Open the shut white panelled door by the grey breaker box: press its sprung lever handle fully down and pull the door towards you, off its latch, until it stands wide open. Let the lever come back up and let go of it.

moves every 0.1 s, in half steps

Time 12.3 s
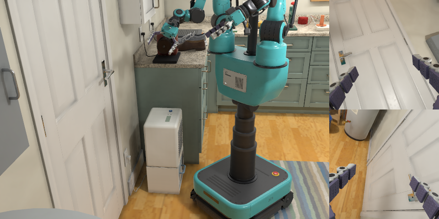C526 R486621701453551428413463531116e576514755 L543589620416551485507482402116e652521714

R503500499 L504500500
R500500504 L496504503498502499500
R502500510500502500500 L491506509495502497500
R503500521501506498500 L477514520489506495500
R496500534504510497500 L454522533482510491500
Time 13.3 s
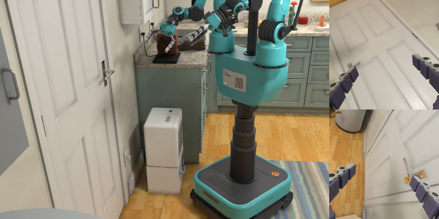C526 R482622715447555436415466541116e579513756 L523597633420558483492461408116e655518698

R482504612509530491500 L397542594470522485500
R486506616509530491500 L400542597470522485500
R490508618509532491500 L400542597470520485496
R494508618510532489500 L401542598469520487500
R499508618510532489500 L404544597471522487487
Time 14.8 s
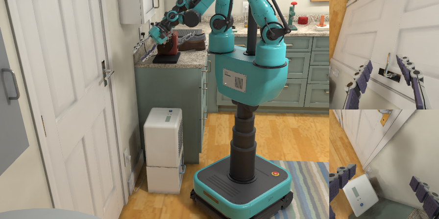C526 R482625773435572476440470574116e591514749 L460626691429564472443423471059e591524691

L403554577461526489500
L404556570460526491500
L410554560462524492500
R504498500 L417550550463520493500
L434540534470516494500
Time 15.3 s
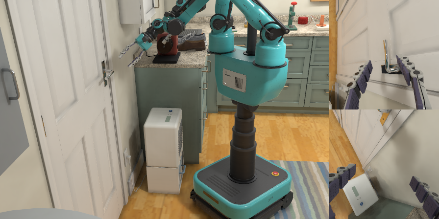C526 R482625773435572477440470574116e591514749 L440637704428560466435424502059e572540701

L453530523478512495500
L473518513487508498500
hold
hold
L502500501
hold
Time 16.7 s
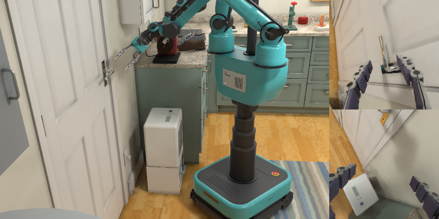C526 R483625773435572477440470574116e592514749 L435640706427559465434425510059e567547703

hold
L497504496
L489510490
L476522481
L463532475
L454538470500502500500
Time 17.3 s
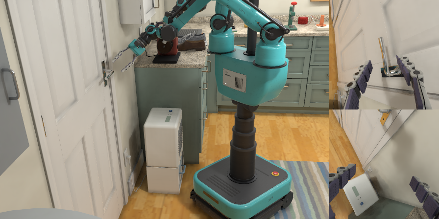C526 R483625773435572477440470574116e592514749 L431644703427559465434425510059e564550703

L450542470
L453540470
L455538473
L458536477
L462534478
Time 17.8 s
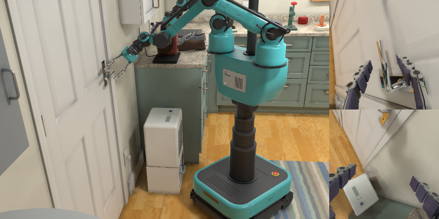C526 R483625773435572477440470574116e592514749 L421652698427559465434425511059e557560701

L469530482
L478522487
L489514490
hold
hold
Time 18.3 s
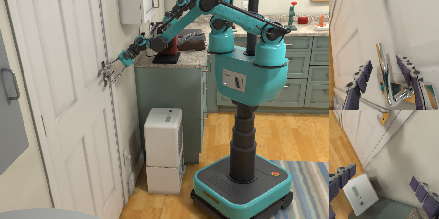C526 R483625773435572477440470574116e592514749 L417655695427559465434425511059e553566700

L503500499500500500460
L502500501500500500460
L502500501500500500460
L503500499500500500460
L503500499500500500477
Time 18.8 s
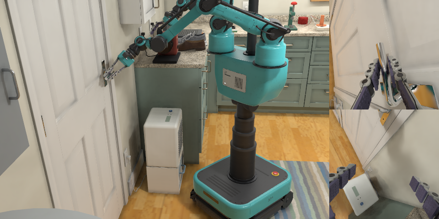C526 R483625773435572477440470574116e592514749 L417655695427559465434425511017e553566700

hold
hold
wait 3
L503504499504500502500
L503506499509500500500
L502512501519500498500
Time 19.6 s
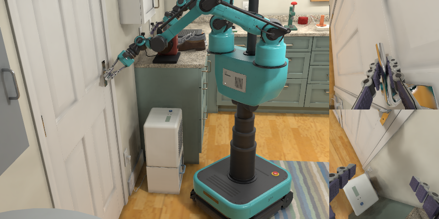C526 R483625773435572477440470574116e592514749 L417655695428560466434426509014e553566699

L504516502529500496500
L503522504536500496500
L504524504541500494500
L505524507543500495500
L506524510544500493500
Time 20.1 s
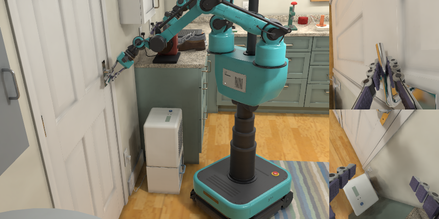C526 R483625773435572477440470574116e592514749 L417659696430569482431428492014e553564695

L505524512546500494500
L504524513546500494500
L506522514546500494500
L505520516546498494500
L505520516543498495500
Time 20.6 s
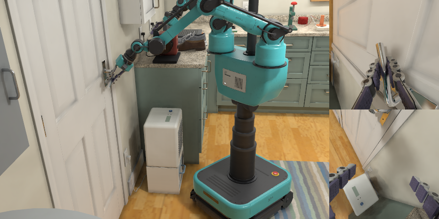C526 R483625773435572477440470574116e592514749 L417664698434575505427438472014e552565689

L504518515538498495500
L504514515531498496500
L504510511522498496500
L503506508514498498500
hold
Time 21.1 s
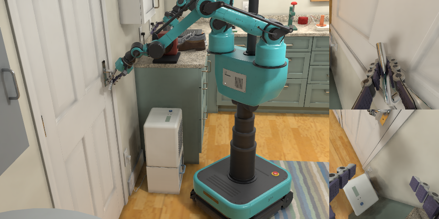C526 R483625773435572477440470574116e592514749 L418666700435574519426445460014e551567686

R504500502 L511506505506500496500
L519506503504502496500
L535506497504504496500
L551506492502506496500
L572506485502510496500
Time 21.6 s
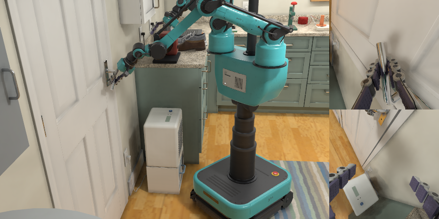C526 R483625773435572477440470574116e592514749 L421666699436573522425446462014e552565684

L592504477500514496500
L608502467495516497500
L618500456492518498500
L626500449491520500500
L629502444492520498500
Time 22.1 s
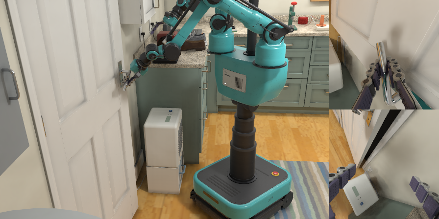C526 R483625773435572477440470574116e592514749 L442666692438574528422444473014e559553679

L631502440495522497500
L629502435497522496500
L628502432499522497500
L627502430499520497500
L624502428499520497500
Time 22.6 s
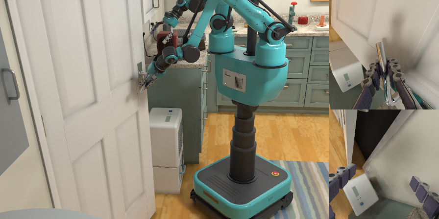C526 R483625773435572477440470574116e592514749 L467666679443574536418443488014e566545669

L623502425499520497500
L619502419499520497500
L617504413499520497500
L615504410499520497500
L612504406499520497500
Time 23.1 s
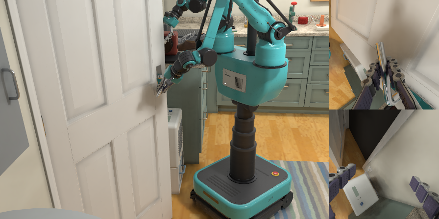C526 R483625773435572477440470574116e592514749 L489666663450574545418443501014e573541657

L609502403499522497500
L607502399497522496500
L601504396497522496500
L596504394499520497500
L591504391499520497500
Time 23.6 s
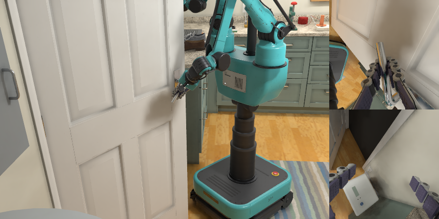C526 R483625773435572477440470574116e592514749 L509666642458574553419443515014e581542643

L588502387499520497500
L582502385499522497500
L578504385499520497500
L573506382497520496500
L568504382496520498500
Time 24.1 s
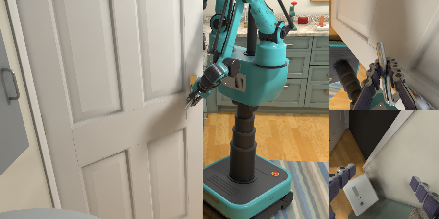C526 R483625773435572477440470574116e592514749 L524666620467574559423443528014e588546631

L562502377494520504500
L557498374492520512500
L543494383487518522500
L531488397485514530500
L521482414481512538500
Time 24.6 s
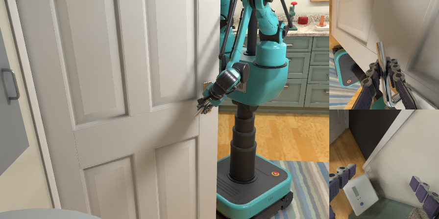C526 R483625773435572477440470574116e591514749 L534665596468574559434438542013e595550622

L514478427482510540500
L512476432481510542500
L511476434481508542500
L512476432481508542500
L514478433484508541500
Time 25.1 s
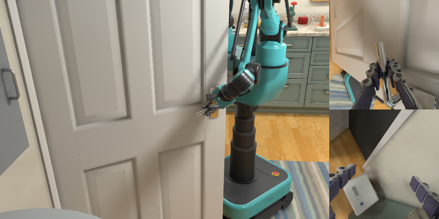C526 R483625773435572477440470574116e591514749 L535660582451569553458428555013e602551617

L515480434486508538500
L517482435487508534500
L518484437490508529500
L516486441493508523500
L515492452
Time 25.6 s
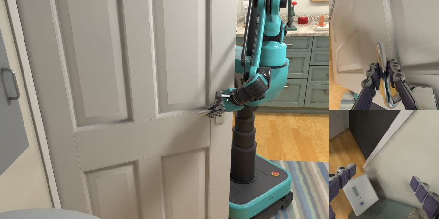C526 R483625773435572477440470574116e591514749 L537656569440561552480425564012e606556612

L513494466498504508500
L509494482
hold
hold
hold
L506494501499500502540
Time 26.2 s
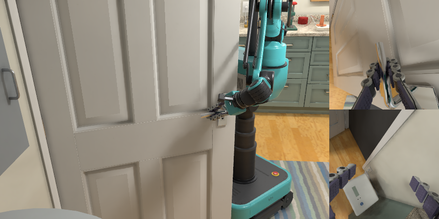C526 R483625773435572477440470574116e591514749 L538656565439559553483425564012e607559610

L506494501499500502540
L506494501499500502540
L507496499499500502540
L504502497500500500526
hold
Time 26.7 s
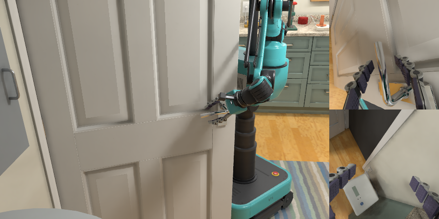C526 R483625773435572477440470574116e591514749 L539655565439559552483425564057e607558610

L503502499
L509496496
L517488488
L535472475499500502500
L551460465495500502500
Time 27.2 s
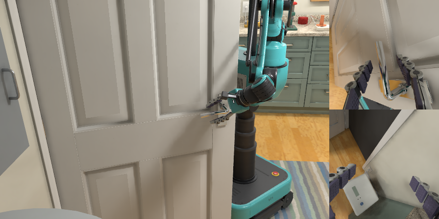C526 R483625773435572477440470574116e591514749 L541653563439559552483425564058e609558610

L567450464484498501500
L578446470470496501508
L586450480462496501500
L589456491457494501529
L589462505454494502500
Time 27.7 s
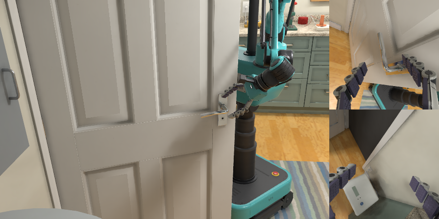C526 R483625773435572477440470574116e591514749 L557642558437569536482441579087e617545617

L589464515453494501525
L582466528453494501500
L578468537453496501518
L568468548453496501500
L560468559453494499500
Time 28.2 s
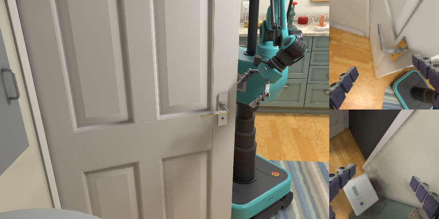C526 R483625773435572477440470574116e591514749 L571635563435575512479467592116e626527636

L544470578455494500500
L527472594457494501500
L508478600462496501500
L494484597470496501500
L486490578479498501500
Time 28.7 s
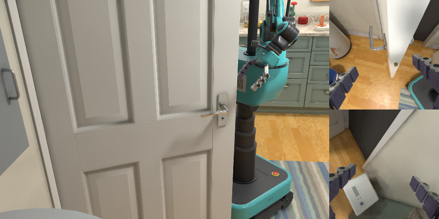C526 R483625773435572477440470574116e591514749 L575629583436575486475497597116e630516662

L486494554
L493498528495500502500
hold
hold
hold
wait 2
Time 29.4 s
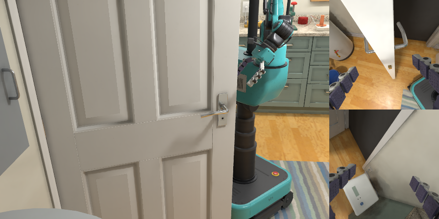C526 R483625773435572477440470574116e591514749 L573629588435574483475500597116e630514670

L504502500
hold
L504504500
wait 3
L495502497499500502500
L485502495499500506500
